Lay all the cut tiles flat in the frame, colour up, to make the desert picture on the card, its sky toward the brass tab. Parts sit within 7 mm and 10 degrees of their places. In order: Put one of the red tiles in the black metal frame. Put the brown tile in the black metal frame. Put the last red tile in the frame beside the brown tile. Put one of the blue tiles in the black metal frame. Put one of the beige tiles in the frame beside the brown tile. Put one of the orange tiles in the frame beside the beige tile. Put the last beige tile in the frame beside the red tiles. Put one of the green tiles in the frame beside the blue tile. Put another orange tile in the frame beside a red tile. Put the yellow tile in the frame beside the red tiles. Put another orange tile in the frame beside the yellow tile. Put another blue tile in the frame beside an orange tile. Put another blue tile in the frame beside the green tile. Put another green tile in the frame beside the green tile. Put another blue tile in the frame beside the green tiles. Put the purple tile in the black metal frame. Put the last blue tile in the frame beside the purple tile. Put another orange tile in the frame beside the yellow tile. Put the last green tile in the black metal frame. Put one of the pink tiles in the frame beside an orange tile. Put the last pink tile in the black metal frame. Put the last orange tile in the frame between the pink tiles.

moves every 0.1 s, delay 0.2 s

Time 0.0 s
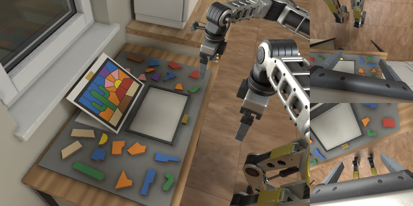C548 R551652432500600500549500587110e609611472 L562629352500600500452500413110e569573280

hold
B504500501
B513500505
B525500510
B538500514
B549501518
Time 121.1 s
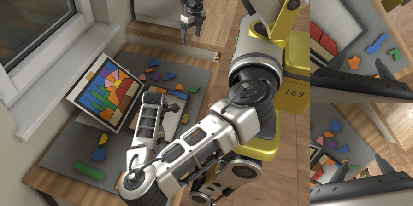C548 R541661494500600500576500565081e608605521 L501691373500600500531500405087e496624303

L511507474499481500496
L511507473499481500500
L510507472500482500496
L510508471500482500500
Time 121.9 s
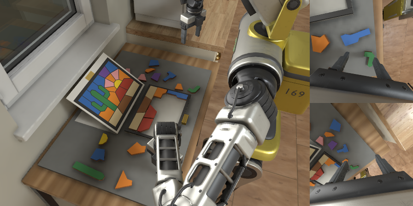C548 R541661494500600500576500565081e608605521 L510697349500600500576500435071e514618283

L506507484500497500496
L504506488
L503505493500500500496
hold
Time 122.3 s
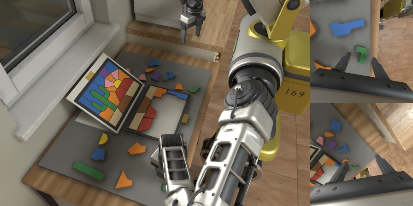C548 R541661494500600500576500565081e608605521 L513700342500600501581500442063e521613278

L500501499499500500496
hold
L500500500500500500496
hold
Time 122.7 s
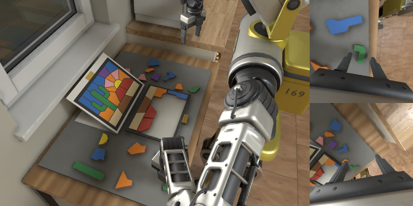C548 R541661494500600500576500565081e608605521 L514701341500600500581500442055e522612278

L500500500500500500496
hold
L500500500500500500496
hold
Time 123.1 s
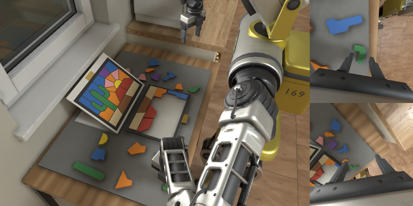C548 R541661494500600500576500565081e608605521 L514701341500600500581500442047e522612278

L500500500500500500496
hold
L500500500500500500496
hold
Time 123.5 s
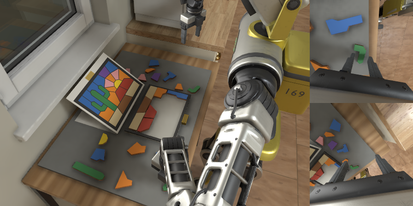C548 R541661494500600500576500565081e608605521 L514701341500600500581500442039e522612278

hold
L500501500
L500502500
L500503500
L500504500500501500503
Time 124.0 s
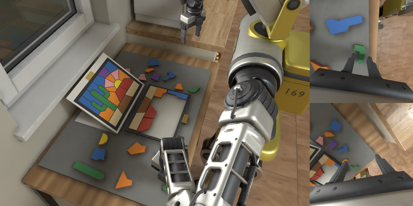C548 R541661494500600500576500565081e608605521 L514701341500600500581500442035e522613278

L500505499
L500505499500500500497
L500503500
L500502501
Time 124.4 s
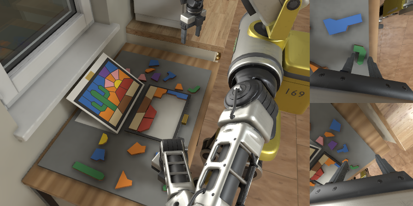C548 R541661494500600500576500565081e608605521 L514703341500600500581500441037e522613278

L500502500
L500502500
hold
L500500500500500500503
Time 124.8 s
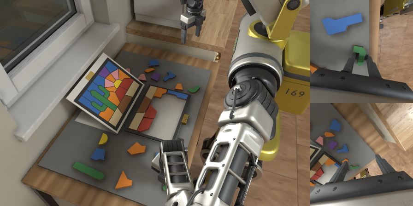C548 R541661494500600500576500565081e608605521 L514704341500600500581500441035e521614278

L500500500500500500497
L500500500500500500497
L500500500500500500497
hold
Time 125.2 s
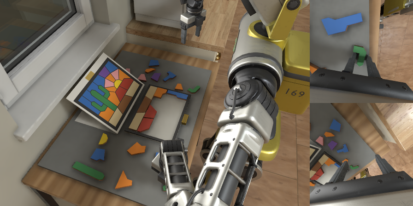C548 R541661494500600500576500565081e608605521 L514704341500600500581500441032e521614278

hold
L500500500500500500497
hold
L500500500500500500497
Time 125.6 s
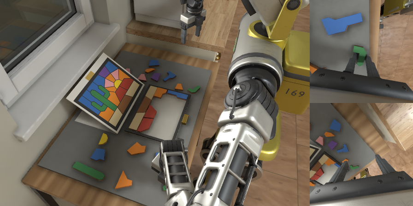C548 R541661494500600500576500565081e608605521 L514704341500600500581500441026e521614278

hold
L500500500500500500497
hold
L500500500500500500497
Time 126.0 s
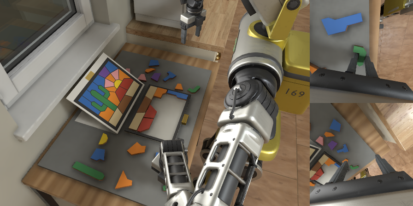C548 R541661494500600500576500565081e608605521 L514704341500600500581500441020e521614278

hold
L500500500500500500497
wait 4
L500494500
L500488502
L499487512500499500500
L499489523500497500500e483510512
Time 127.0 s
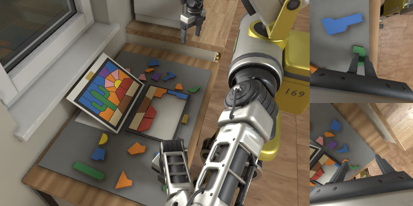C548 R541661494500600500576500565081e608605521 L514703341500600500581500441018e521614278

L499492531500492500500
L500494533500487500500
L502495534500483500500
L502496534500481500500
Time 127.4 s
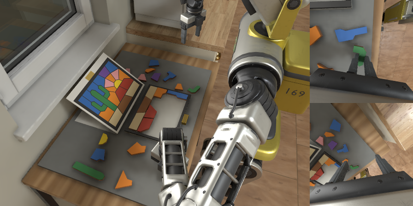C548 R541661494500600500576500565081e608604521 L513698349500600500584500446018e516617282

L502497534500481500500
L503497533500481500500
L503497531500481500500
L502498530500481500500
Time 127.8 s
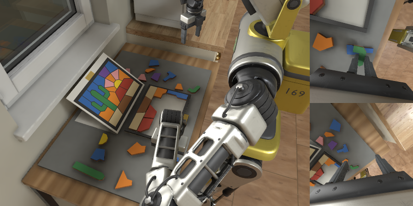C548 R541661494500600500576500565081e608604521 L514697364500600500595500470018e506627294

L501499529501482500500
L501499529501482500500
L500498529500481500500
L500497528500481500500
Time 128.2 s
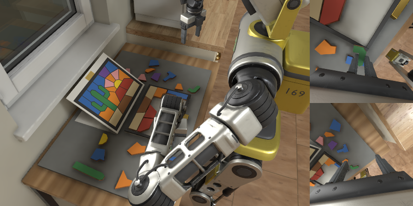C548 R541661494500600500576500565081e608604521 L515696377500600500600500498018e500636306

L501498527500481500500
L502498527500481500500
L503498527500481500500
L503499527500482500500
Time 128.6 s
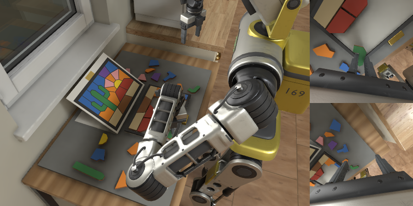C548 R541661494500600500576500565081e608604521 L515695389500600500597500526018e498643319

L502500528500482500500
L502501529500481500500
L503501529500481500500
L503501529501482501500e503505529
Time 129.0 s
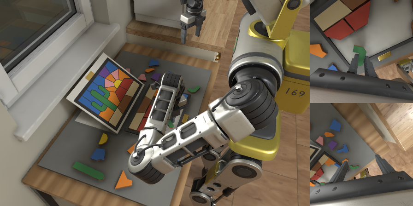C548 R541661494500600500576500565081e608604521 L516694401501600500586499551018e498648332

L503500529500482501500e499498530
L503500530500481500500e499497531
L504500532500481500500
L504501533500482500500
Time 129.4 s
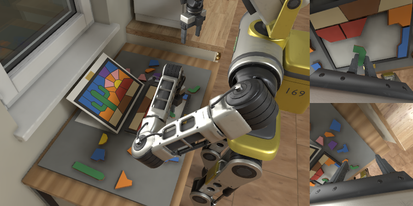C548 R541661494500600500576500565081e608604521 L517695414500600500568500573018e498650345

L504502534501483500500e508501531
L503502533501484500500e503493530
L502502529500488500500
L502503524500492500500
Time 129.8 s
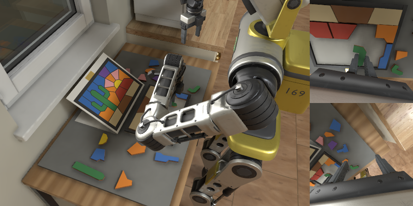C548 R541661494500600500576500565081e608604521 L518696428501600500546500589018e501651359

L501503520
L501503517
L500504512
L500505507
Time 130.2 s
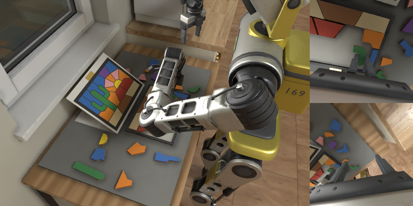C548 R541661494500600500576500565081e608604521 L519697439501600500533500594018e503649369

L500503503
L500501501
hold
hold
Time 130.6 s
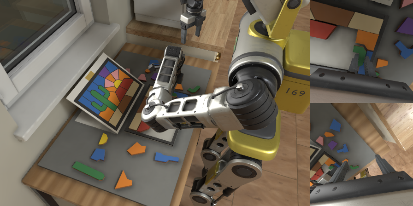C548 R541661494500600500576500565081e608604521 L519698442500600500534500594018e504649372

L500500500500499500500
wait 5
L499501500
L499502500
L500503499
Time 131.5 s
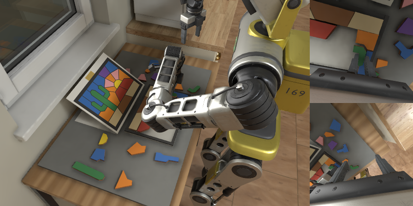C548 R541661494500600500576500565081e608604521 L519698443500600500533500594018e504649372

L500503500
L500503500
hold
L500502500
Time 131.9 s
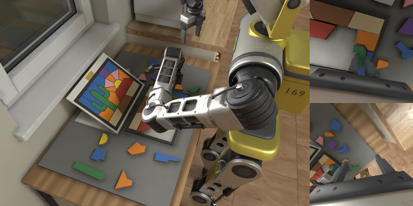C548 R541661494500600500576500565081e608604521 L519700442500600500533500594018e504649372

hold
hold
L500500501
L499500502
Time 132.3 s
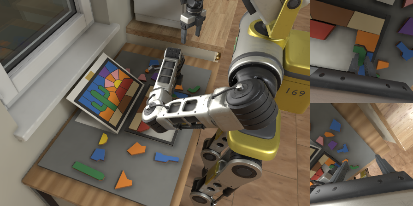C548 R541661494500600500576500565081e608604521 L519700443500600500533500594018e505649372

L499500503
L499499502
hold
hold
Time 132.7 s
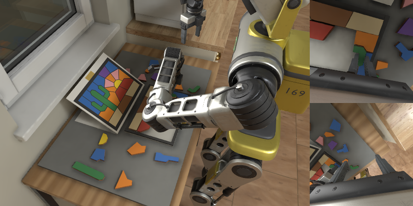C548 R541661494500600500576500565081e608604521 L519700443500600500533500594018e505649372

L500500500
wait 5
L499500500
hold
L499500500500500500507
hold
hold
hold
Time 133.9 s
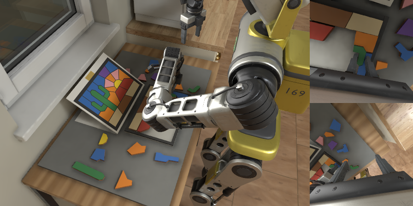C548 R541661494500600500576500565081e608604521 L518700444500600500533500594025e505649373

hold
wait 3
L500494500
L499488498500500501500
L494486488500501501500
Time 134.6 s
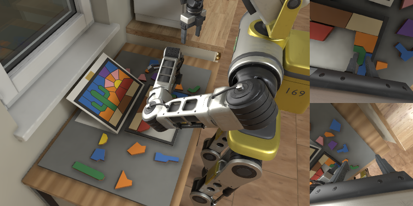C548 R541661494500600500576500565081e608604521 L518700443500600500533500594025e505649373

L488488476500502500500
L482491468500504500500
L479494464500506500508
L478496461500507500500
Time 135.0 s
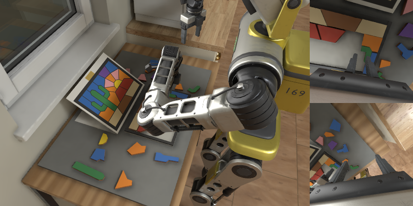C548 R541661494500600500576500565081e608604521 L515695437500600500535500594025e501647368

L477498460500508500508
L478500460499509500500
L479502461499509499509
L478503461500509499500
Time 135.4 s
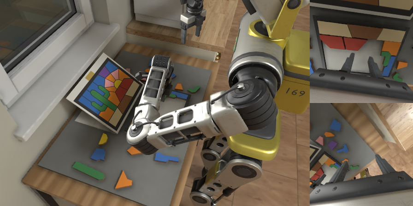C548 R541661494500600500576500565081e608604521 L505693420499600501545500589041e495645351

L478504461500508500508
L478503461500508500500
L479503461499508500508
L479504460499508500500
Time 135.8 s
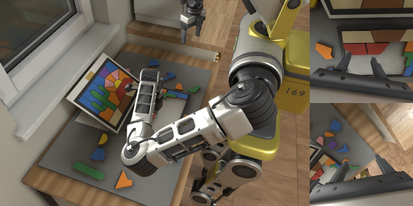C548 R541661494500600500576500565081e608604521 L496694403500600501556500583058e493642332

L479505460500508500500
L480506463500507500500
L483506468500505500500
L487506476
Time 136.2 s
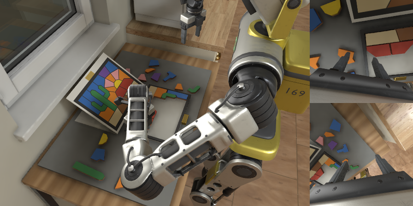C548 R541661494500600500576500565081e608604521 L488696388500600500565500576066e495636316

L491507483
L495507490
L498506496
L500503499
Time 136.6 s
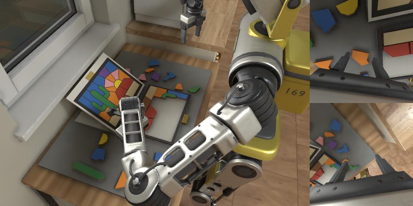C548 R541661494500600500576500565081e608604521 L482699376500600500568500573066e498633307

hold
hold
hold
L500500500
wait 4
L500502500
L501504500
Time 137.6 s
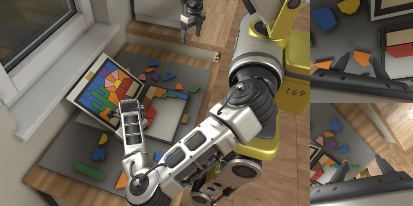C548 R541661494500600500576500565081e608604521 L482700375500600500568500573066e499633306

L501506501
L500506501
L500505500
L500505500
